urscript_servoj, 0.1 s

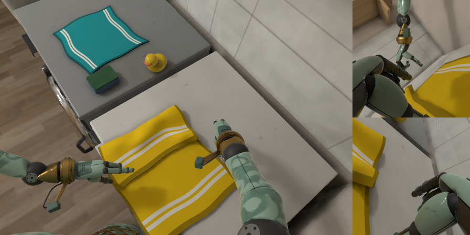R joints 148 39 -4 102 -73 -7 22, 456 -319 74, 5 -12 -99, 98 18 3, 52, tips 13 -5 105, 13 83 105, 5 37 63. L joints 90 37 55 128 -51 27 -45, 309 -63 60, 11 -65 -75, -34 68 -64, 51, tips 13 4 105, 13 -81 106, 5 -37 62. Torso joints 658. Camera 191 -200 710, 44 2 -90, 15 -99 6
servoj([2.5788, 0.6743, -0.0657, 1.7867, -1.2703, -0.1296, 0.3893]) # right
rq_move(90) # right
set_thumb([0.013, -0.005, 0.105]) # right
set_index([0.013, 0.083, 0.105]) # right
set_middle([0.005, 0.037, 0.063]) # right
servoj([1.5760, 0.6424, 0.9569, 2.2346, -0.8973, 0.4759, -0.7823]) # left
rq_move(95) # left
set_thumb([0.013, 0.004, 0.105]) # left
set_index([0.013, -0.081, 0.106]) # left
set_middle([0.005, -0.037, 0.062]) # left
set_torso([0.658])

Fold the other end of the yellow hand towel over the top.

servoj([2.5449, 0.6486, -0.1795, 1.7552, -1.4274, 0.0686, 0.4584]) # right
set_thumb([0.013, -0.005, 0.104]) # right
servoj([1.5774, 0.6402, 0.9561, 2.2350, -0.8949, 0.4774, -0.7837]) # left
rq_move(94) # left
set_thumb([0.013, 0.005, 0.104]) # left
set_index([0.013, -0.084, 0.105]) # left
